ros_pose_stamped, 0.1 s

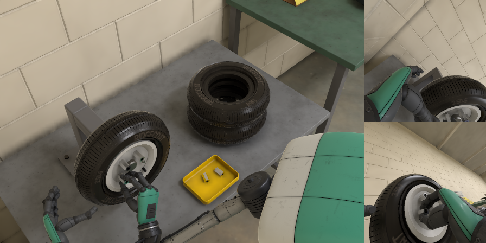R 590 -8 258, 99 -16 -1, -9 -62 78, 9, tips 15 34 124, 24 57 125, 6 60 125, -10 42 56, -22 41 51. L 646 126 275, 19 -98 -1, -98 -19 1, 96, tips 15 21 118, 21 -115 119, 4 -115 120, -13 -116 117, -28 -113 96. Base. Camera 25 358 1208, 45 -50 -74, -77 -64 -4
right_pose: {position: {x: 0.5899, y: -0.0076, z: 0.2575}, orientation: {x: 0.663, y: 0.254, z: 0.609, w: 0.354}}
right_gripper: {position: 0.0094}
right_thumb: {thumb_x: 0.0153, thumb_y: 0.0338, thumb_z: 0.1240}
right_index: {index_x: 0.0239, index_y: 0.0567, index_z: 0.1251}
right_middle: {middle_x: 0.0063, middle_y: 0.0597, middle_z: 0.1250}
right_ring: {ring_x: -0.0099, ring_y: 0.0424, ring_z: 0.0560}
right_little: {little_x: -0.0217, little_y: 0.0415, little_z: 0.0511}
left_pose: {position: {x: 0.6461, y: 0.1264, z: 0.2747}, orientation: {x: 0.550, y: -0.449, z: 0.540, w: 0.451}}
left_gripper: {position: 0.0960}
left_thumb: {thumb_x: 0.0152, thumb_y: 0.0209, thumb_z: 0.1177}
left_index: {index_x: 0.0208, index_y: -0.1148, index_z: 0.1189}
left_middle: {middle_x: 0.0039, middle_y: -0.1154, middle_z: 0.1202}
left_ring: {ring_x: -0.0127, ring_y: -0.1157, ring_z: 0.1167}
left_little: {little_x: -0.0281, little_y: -0.1128, little_z: 0.0962}
base: {forward: 0.0000, left: 0.0000, turn_left: 0.000}

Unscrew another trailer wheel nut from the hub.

right_pose: {position: {x: 0.5902, y: -0.0083, z: 0.2573}, orientation: {x: 0.566, y: 0.424, z: 0.490, w: 0.510}}
right_gripper: {position: 0.0000}
right_thumb: {thumb_x: 0.0148, thumb_y: 0.0451, thumb_z: 0.1204}
right_index: {index_x: 0.0221, index_y: 0.0503, index_z: 0.1230}
right_middle: {middle_x: 0.0059, middle_y: 0.0539, middle_z: 0.1221}
right_ring: {ring_x: -0.0100, ring_y: 0.0422, ring_z: 0.0561}
right_little: {little_x: -0.0210, little_y: 0.0406, little_z: 0.0517}
left_pose: {position: {x: 0.6462, y: 0.1259, z: 0.2746}, orientation: {x: 0.550, y: -0.449, z: 0.540, w: 0.451}}
left_thumb: {thumb_x: 0.0152, thumb_y: 0.0203, thumb_z: 0.1179}
left_index: {index_x: 0.0207, index_y: -0.1143, index_z: 0.1190}
left_middle: {middle_x: 0.0040, middle_y: -0.1145, middle_z: 0.1201}
left_ring: {ring_x: -0.0126, ring_y: -0.1152, ring_z: 0.1166}
left_little: {little_x: -0.0280, little_y: -0.1122, little_z: 0.0965}
base: {forward: 0.0000, left: 0.0000, turn_left: -0.001}
